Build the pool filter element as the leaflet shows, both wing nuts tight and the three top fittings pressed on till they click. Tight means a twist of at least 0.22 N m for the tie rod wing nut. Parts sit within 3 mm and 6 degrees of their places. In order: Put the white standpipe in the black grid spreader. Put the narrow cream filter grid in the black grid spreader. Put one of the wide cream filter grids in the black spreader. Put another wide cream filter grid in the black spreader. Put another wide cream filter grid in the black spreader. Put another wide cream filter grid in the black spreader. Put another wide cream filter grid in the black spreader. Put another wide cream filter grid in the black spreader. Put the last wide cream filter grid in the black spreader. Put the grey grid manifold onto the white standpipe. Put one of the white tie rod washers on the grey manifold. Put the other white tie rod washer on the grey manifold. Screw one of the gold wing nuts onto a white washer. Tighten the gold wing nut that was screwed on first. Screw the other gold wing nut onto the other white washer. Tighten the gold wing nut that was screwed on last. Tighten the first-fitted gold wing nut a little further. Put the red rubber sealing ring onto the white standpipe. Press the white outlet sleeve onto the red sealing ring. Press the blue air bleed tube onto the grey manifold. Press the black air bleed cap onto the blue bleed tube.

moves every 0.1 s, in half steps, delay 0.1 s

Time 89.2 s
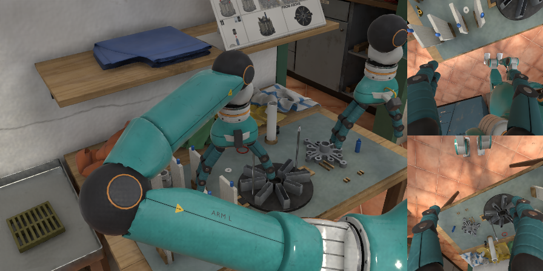C532 R589617431500600500401500486126t500425646i512574647m488574647e655590447 L513619402500600500599500515126t500575645i512426647m488426647e471578343

hold
B503500505
B512499517
B523497533
B534496548
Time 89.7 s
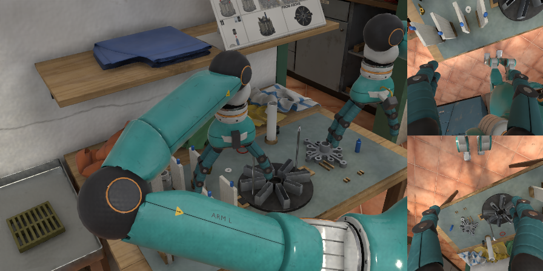C532 R585616435500600500402500481126t500425646i512574647m488574647e650590454 L510619402500600500598500520126t500575645i512426647m488426647e471578341

B542497559
B547497566
B548497568
B547497566
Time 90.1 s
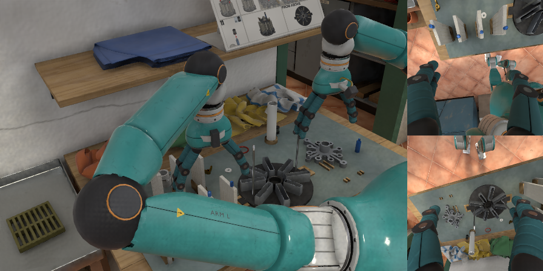C532 R564617450500600500407500462126t500425646i512574647m488574647e625590480 L497619403500600500593500538126t500575645i512426647m488426647e471578335

B542497559
B533497548
B523498534
B511499517
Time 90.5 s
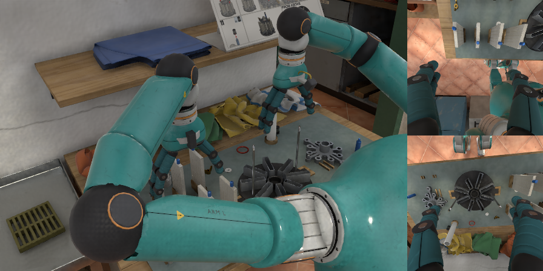C532 R548617458500600500414500450126t500425646i512574647m488574647e606590495 L488620403500600500586500550126t500575645i512426647m488426647e471578331

hold
hold
hold
hold
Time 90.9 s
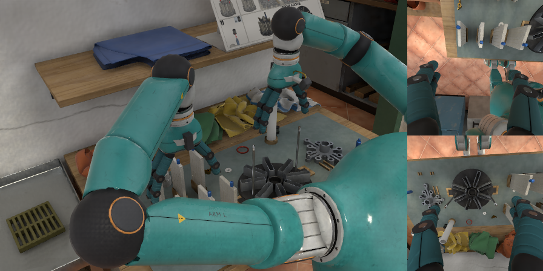C532 R546617458500600500414500448126t500425646i512574647m488574647e601590498 L487619401500600500586500552126t500575645i512426647m488426647e472578330

hold
hold
hold
R504502518502500502500t500505500i500495500m500495500e520492506
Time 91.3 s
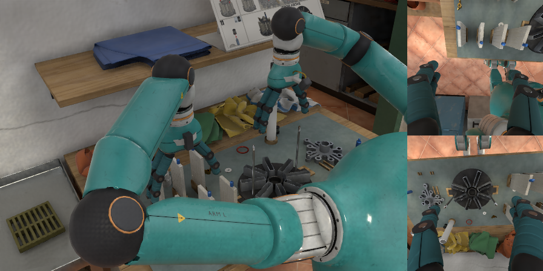C532 R546617458500600500414500448126t500425646i512574647m488574647e601590498 L487619401500600500586500552126t500575645i512426647m488426647e472578330

R509506539t500512500i500488500m500488500e541482511
R515510560505500503500t500511500i500489500m500489500e562472513
R521514575507500505500t500510499i500490499m500490499e576466512
R523516583507500505500t500507499i500489499m500489499e579466507
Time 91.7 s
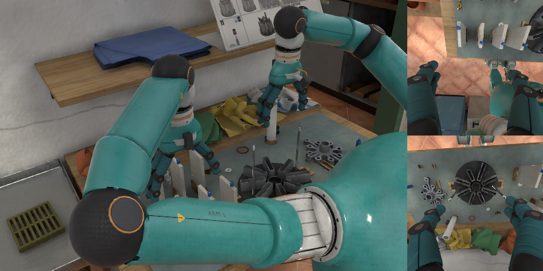C532 R549619470498600504414500448106t500438646i512561647m488561647e613585500 L487620402500600500586500552126t500575645i512426647m488426647e472578330

R521512585507500505500t500506500i500489500m500489500e574468502
R519518586507500505500t500506500i500488500m500488500e561492505
R517520584507500505500t500506500i500487500m500487500e547510510
R514528581507500505500t500508500i500495500m500495500
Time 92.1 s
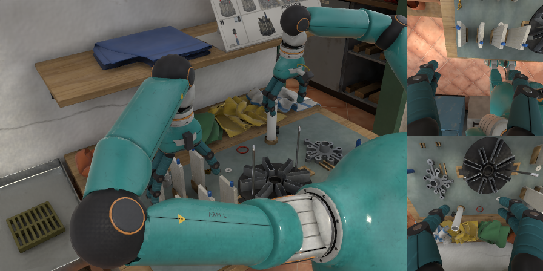C532 R553623489495600508414500448084t500445646i512546647m488546647e627583502 L487619401500600500586500552126t500575645i512426647m488426647e472578330

R511532579507500505500t500508500i500495500m500495500
R507542578507500503500t500509500i500497500m500497500
R502544575507500503500t500499500
R500546574507500503500t500509500i500489499m500489499
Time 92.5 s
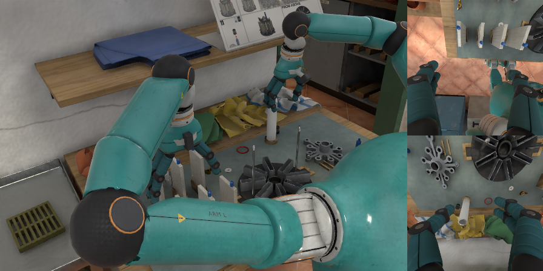C532 R555630504493599512415500448071t500454646i512542647m488542647e631587504 L487619402500600500586500552126t500575645i512426647m488426647e472578330

R500548572507500505500t500503500i500499500m500499500
R500544564t500504500
R501536553505500503500e509514504
R499526541
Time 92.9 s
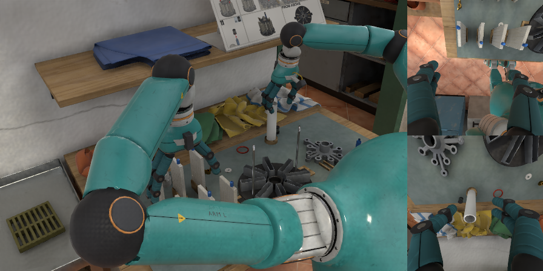C532 R555640520490598516415500448065t500457646i512540646m488540646e634594506 L487619402500600500586500552126t500575645i512426647m488426647e472578330

R498518529
R499512515502500502500
hold
hold
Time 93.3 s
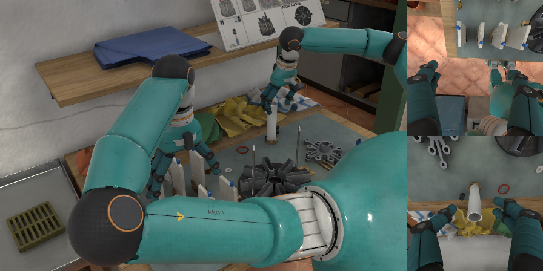C532 R555643524489598518415500448066t500457646i512540646m488540646e635595506 L487620402500600500586500552126t500575645i512426647m488426647e472577330

hold
R499506504
R496514509
R493522514
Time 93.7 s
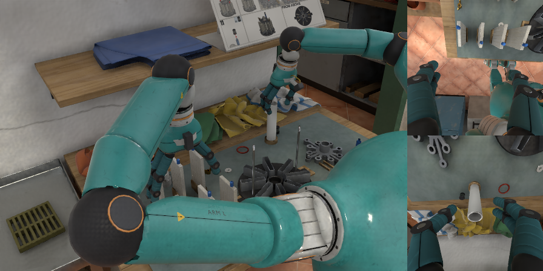C532 R554644524489598518415500448066t500457646i512540646m488540646e635595506 L487619402500600500586500552126t500575645i512426647m488426647e472577330

R489526517
R487530517
R489528517
R493522514
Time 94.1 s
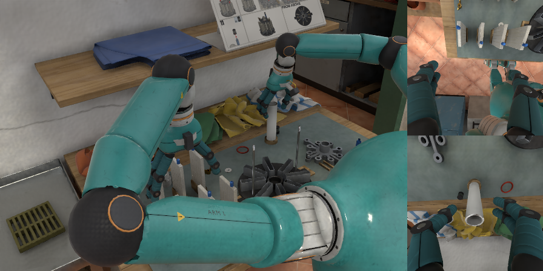C532 R552649528489598518415500448066t500457646i512540646m488540646e633598507 L487619402500600500586500552126t500575645i512426647m488426647e472577330

R496514509
R497506503
R498502500
hold
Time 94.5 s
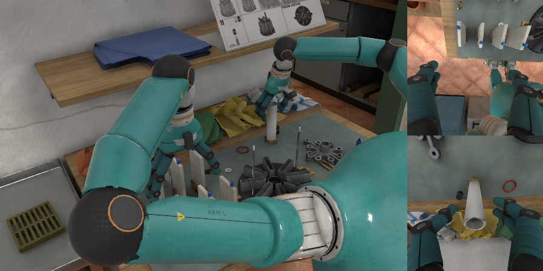C532 R551652530489598518415500448066t500457646i512540646m488540646e631600507 L487619402500600500586500552126t500575645i512426647m488426647e472577330

hold
Rt500505500i500495500m500495500
hold
Rt500505500i500495500m500495500
Rt500505500i500495500m500495500
Rt500505500i500495500m500495500
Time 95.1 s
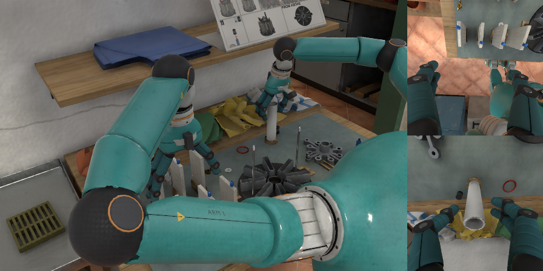C532 R551652530489598518415500448057t500462646i512536647m488536647e631600507 L487619402500600500586500552126t500575645i512426647m488426647e472577330

Rt500505500i500495500m500495500
Rt500505500i500495500m500495500
Rt500505500i500495500m500495500
Rt500506500i500495500m500495500
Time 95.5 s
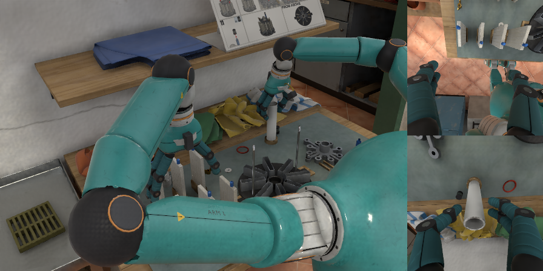C532 R551652530489598518415500448046t500467646i512531647m488531647e631600507 L487619402500600500586500552126t500575645i512426647m488426647e472577330

Rt500506500i500495500m500495500
Rt500506500i500495500m500495500
Rt500506500i500495500m500495500
Rt500506500i500495500m500495500
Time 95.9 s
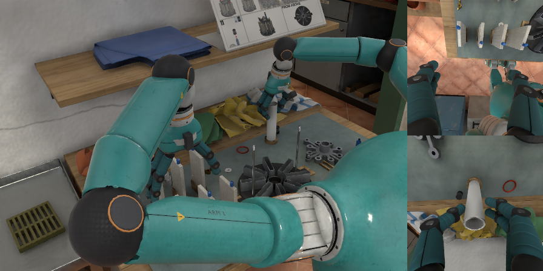C532 R551652530489598518415500448033t500474646i512525647m488525647e631600507 L487619402500600500586500552126t500575645i512426647m488426647e472577330

Rt500506500i500495500m500495500
Rt500501500i500499500m500495500
Rt500506498i500496499m500497499
Rt500514495i500490497m500491497
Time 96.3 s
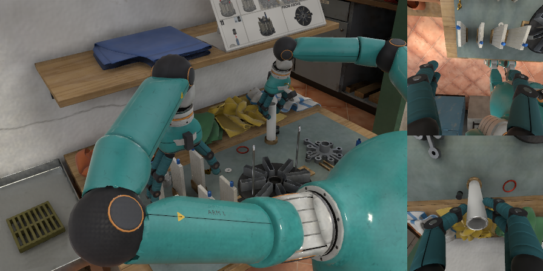C532 R551652530489598518415500448026t500478646i512522647m488521647e631600507 L487619402500600500586500552126t500575645i512426647m488426647e472577330

Rt500520491i500486495m500487495
Rt500516494i500488496m500489496
Ri500487496m500488496
hold
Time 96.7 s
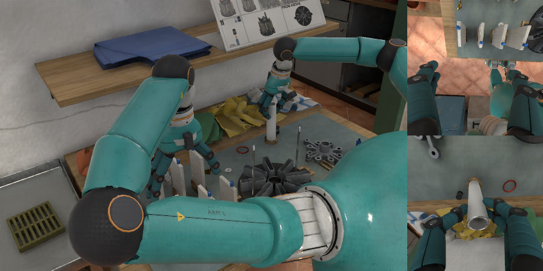C532 R551652530489598518415500448023t500481645i512521647m488520646e631600507 L487619402500600500586500552126t500575645i512426647m488426647e472577330

hold
R500484500
R500468498
R499454486
R497450470
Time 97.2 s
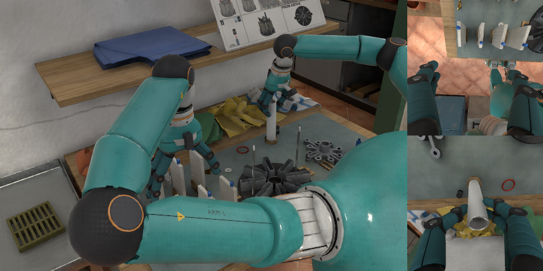C532 R551648529489598518415500448023t500480645i512521647m488520646e631598507 L487619402500600500586500552126t500575645i512426647m488426647e472577330

R494452454e494470493 Le502500500
R491462443e492474493
R492470438e492478493
R494476434
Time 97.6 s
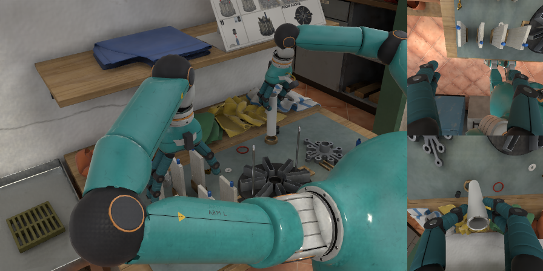C532 R550639520489598518415500448023t500480645i512521647m488520646e630594506 L487620402500600500586500552126t500575645i512426647m488426647e472577330

R495484431
R493492430
R493498430
R495500429
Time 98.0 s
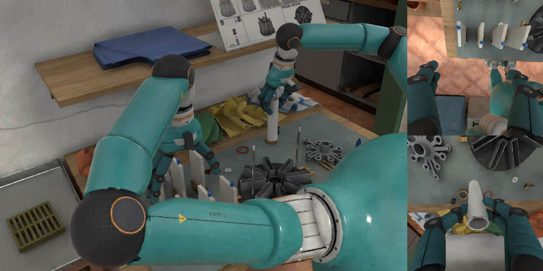C532 R548635504489598518415500448023t500480645i512521647m488520646e627590505 L487619402500600500586500552126t500575645i512426647m488426647e472578330

R495500429
R492500428
R492500428e472484492
R493500430e471482490
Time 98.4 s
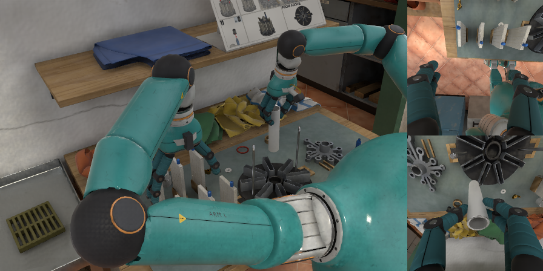C532 R547635488489598518415500448023t500480645i512521647m488520646e622588503 L487619402500600500586500552126t500575645i512426647m488426647e472578330

R493500430
R495504431
R495508442
R496520456
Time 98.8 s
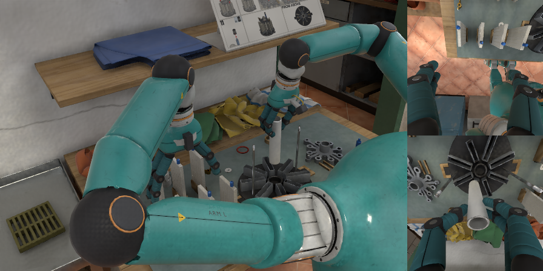C532 R546636473489598518415500448023t500480645i512521647m488520646e615585501 L487619402500600500586500552126t500575645i512426647m488426647e472578330

R496522472
R498520482
R498512492
R500504498
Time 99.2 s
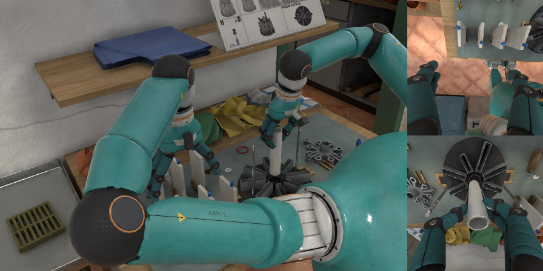C532 R545640468489598518414500448023t500480645i512521647m488520646e612586501 L487619402500600500586500552126t500575645i512426647m488426647e472578330

hold
hold
R502508502496500501500
R503516503492500502500
R503520505492500502500i500486495
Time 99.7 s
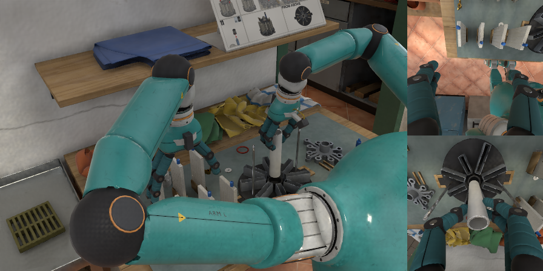C532 R545641468489598517415499448023t500480645i512521647m488520646e612587501 L487619402500600500586500552126t500575645i512426647m488426647e472578330

R503516505495500503500
R502510502
R502502500498500500500
R500500500
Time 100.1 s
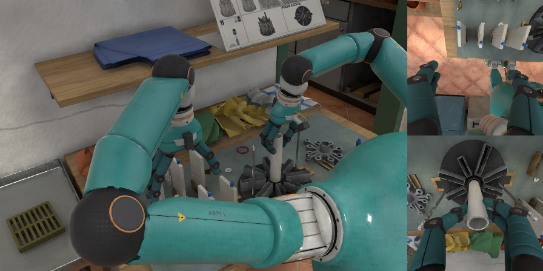C532 R546645468487598513415495448023t500480645i512521647m488520646e615590503 L487619402500600500586500552126t500575645i512426647m488426647e472578330

hold
hold
R500502500
R500506500
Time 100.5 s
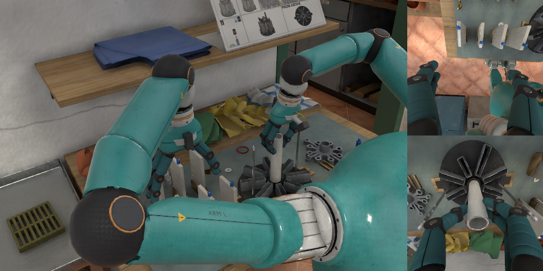C532 R546645468487598512415495448023t500480645i512521647m488520646e615591503 L487619402500600500586500552126t500575645i512426647m488426647e472578330

R500512500
R500514500
R500514500
R502514500
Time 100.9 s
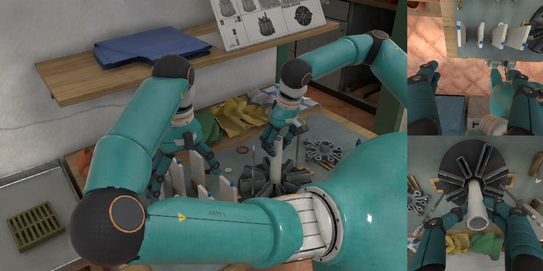C532 R546647468487598512415495448023t500480645i512521647m488520646e615592503 L487619402500600500586500552126t500575645i512426647m488426647e472578330

R502514498
R500512500
R500508500e500500500
R500506500e502496500
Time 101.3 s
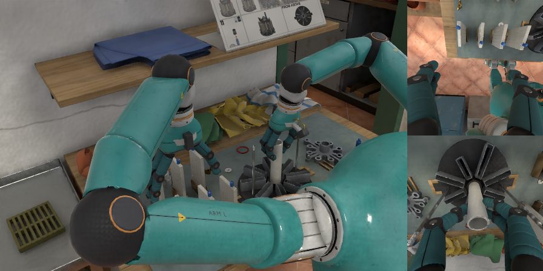C532 R546650468487598512415495448023t500480645i512521646m488520646e615593504 L487619402500600500586500552126t500575645i512426647m488426647e472578330

Rt500517494i500485495m500487496
Rt500519493i500483494m500485495
Rt500521491i500481493m500484494
hold
Rt500516494i500486495m500488496
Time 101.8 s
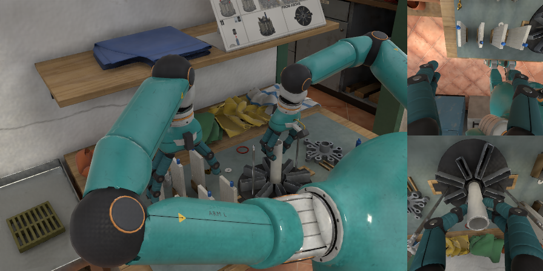C532 R546650468487598512415495448022t500481645i512521646m488519646e615593503 L487619402500600500586500552126t500575645i512426647m488426647e472578330

R500502500t500505499i500495499m500496499
R500500500t500499500i500501500m500501500
Rt500498500i500502500m500502500
Rt500497500i500503500m500503500
Rt500496500i500504500m500504500
Rt500487500i500512500m500512500
Ri500509500
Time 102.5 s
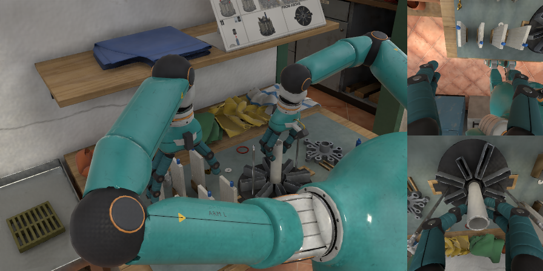C532 R546650468487598512415495448030t500477646i512525647m488523646e615593503 L487619402500600500586500552126t500575645i512426647m488426647e472578330

hold
Ri500502500
R500496500t500497500i500503500m500504500
R500480500t500491500i500510500m500509500
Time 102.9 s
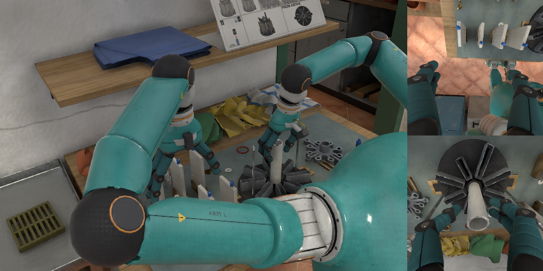C532 R546650468487598512415495448051t500465646i512533647m488533646e615593503 L487619402500600500586500552126t500575645i512426647m488426647e472578330

R502460500i500509500m500509500
R503438495
R505424495
R511420502500492500500
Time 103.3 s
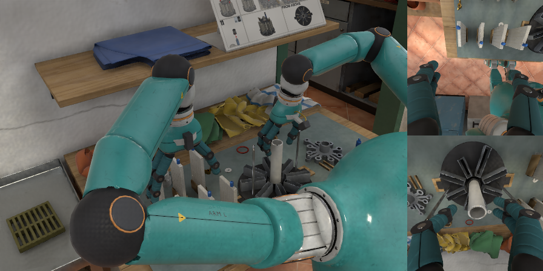C532 R546640468487598512415495448068t500457646i512542647m488542646e616587502 L487619402500600500586500552126t500575645i512426647m488426647e472578330

R521430510500482498500
R531454520497472497500
R534480525497466497500e549502508
R535494529497464497500
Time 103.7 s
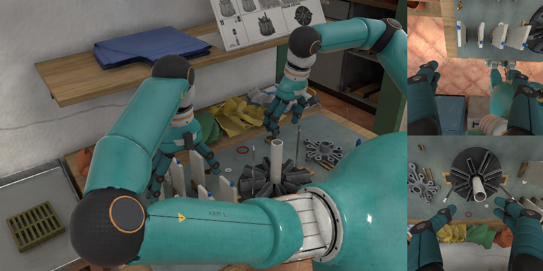C532 R551627470487599509424496436069t500457646i512542647m488543646e624584502 L487619402500600500586500552126t500575645i512426647m488426647e472578330

R536496531497464497500
R536496531497464497500
R535498529497464497500
R535500529497464497500
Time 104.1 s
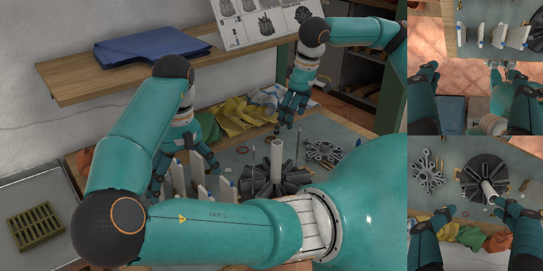C532 R558626476487599504441496419069t500457646i512542647m488543646e632587504 L487619402500600500586500552126t500575645i512426647m488426647e472578330

R536500531498464498500
R535502529498464498500
R535504527498464498500
R535506529500464500500e543512499
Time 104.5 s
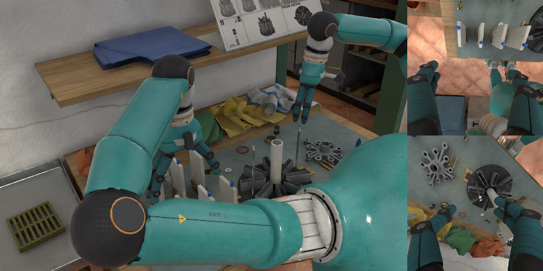C532 R566626482488599499465494407069t500457646i512542647m488543646e641591505 L487619402500600500586500552126t500575645i512426647m488426647e472578330

R535508529500464502500e546510496
R535512529500464502500
R535516529501466504500
R537514529501466506500
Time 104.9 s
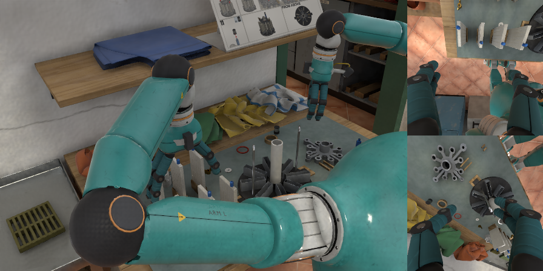C532 R574629489488599494495494400069t500456646i512542647m488543646e653595504 L487620402500600500586500552126t500575645i512426647m488426647e472578330

R537518529502464508500
R537520529502464508500
R539522528502466510500
R539522528502466510500
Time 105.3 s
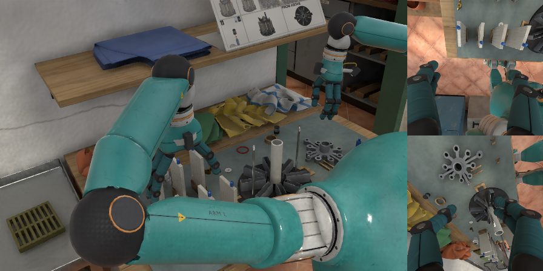C532 R581632494484598492518495402069t500456646i512542647m488543646e662598501 L487619402500600500586500552126t500575645i512426647m488426647e472578330

R537520529502466510500
R532518526500468508500
R527516521501474506500
R520512516501480506500
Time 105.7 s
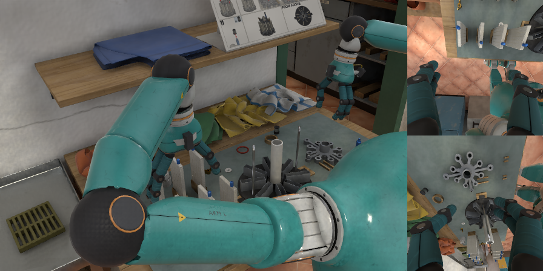C532 R589636500479597488542498409069t500456646i512542647m488543646e673600497 L487619402500600500586500552126t500575645i512426647m488426647e472578330

R515508511501486504500
hold
R502502502
R500500500500500500500
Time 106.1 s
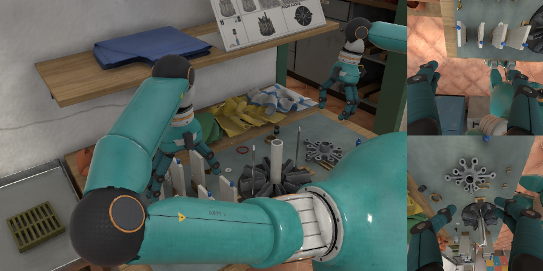C532 R593638503478597487552500414069t500456646i512542647m488543646e676600495 L487619402500600500586500552126t500575645i512426647m488426647e472578330

hold
L498500502t500496500i500504500m500504500
L488502513t500488500i500512500m500512500
L475504526t500488500i500512500m500512500
L463504537t500490500i500511500m500511500e504478526
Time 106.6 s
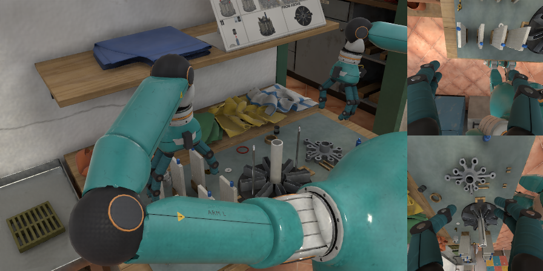C532 R593638502478597487552500414069t500456646i512542647m488543646e676600494 L486619403500600500586500552122t500570646i512431647m488431647e471578331

L455504547t500493500i500511500m500511500e519458529
L452504554t500495500i500511500m500511500e523450538
L447504559t500495500i500511500m500511500
L442504562t500494500i500511500m500511500
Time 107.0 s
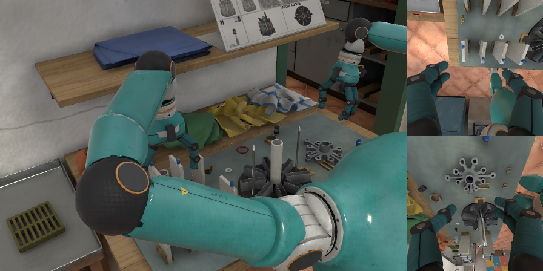C532 R593638502478597487552500414069t500456646i512542647m488543646e676600495 L477620412500600499586500552095t500559646i512446647m488446647e473570338

L441506564t500492500i500511500m500511500
L440508562t500492500i500511500m500511500e498488566
L442514562t500491500i500512500m500512500e486508565
L443524558t500491500i500512500m500512500e483518561
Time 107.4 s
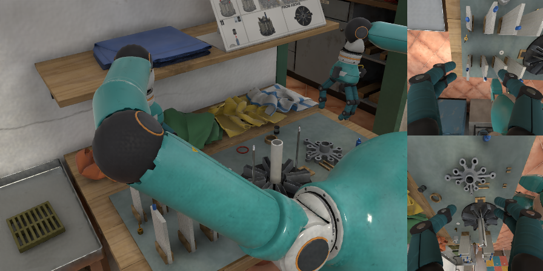C532 R593638503478597487552500414069t500456646i512542647m488543646e676600495 L464622426500600499586500552074t500550646i512459647m488459647e476563352

Re503494497 L445534555t500491500i500512500m500512500e482522559
L453540547t500491500i500506500m500506500e485522552
L464540539t500489500i500505500m500505500e485522542
L472534529t500488500e488522529
